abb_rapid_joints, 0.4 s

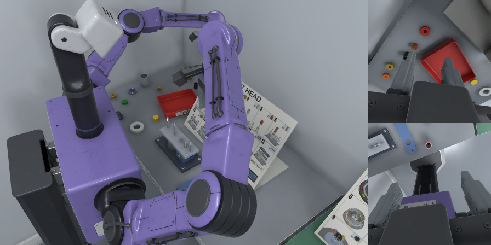R joints 152 37 75 103 9 -129 112, 341 -110 444, 0 0 -100, 0 -100 0, 94. L joints 122 38 36 60 -23 -94 -15, 616 398 188, -1 0 -100, -75 -66 1, 42. Torso joints 823. Base. Camera 24 -636 1014, 29 65 -70, 91 -41 0
T_ROB_R: MoveAbsJ [152.2,36.6,75.1,103.1,9.0,-128.6,111.8], vmax, fine, tool0;
T_ROB_R: g_MoveTo 94.0;
T_ROB_L: MoveAbsJ [122.3,37.5,36.5,59.6,-22.8,-94.0,-14.6], vmax, fine, tool0;
T_ROB_L: g_MoveTo 42.4;
Set_torso [823.1];
Set_base [0.0,0.0,0.0];

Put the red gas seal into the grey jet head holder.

T_ROB_R: MoveAbsJ [152.2,36.7,75.1,103.1,9.0,-128.6,111.8], vmax, fine, tool0;
T_ROB_L: MoveAbsJ [107.6,39.4,40.4,57.2,-32.9,-80.3,-37.4], vmax, fine, tool0;
